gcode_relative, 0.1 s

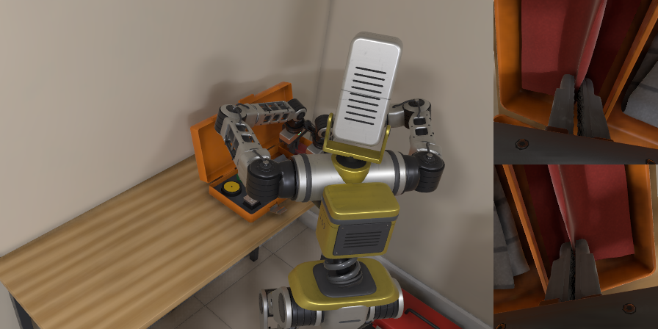R 454 -64 27, 29 -9 -95, 59 -76 25, 2. L 542 4 27, 25 -14 -96, -58 77 -26, 6. Base. Camera -1032 485 1208, 78 -15 -61, -15 -99 6

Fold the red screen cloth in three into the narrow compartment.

T1 G91 G1 X0.0 Y0.0 Z0.0 A0.0 B0.0 C0.0 S0.0
T2 G91 G1 X0.0 Y0.0 Z0.0 A0.0 B0.0 C0.0 S3.4
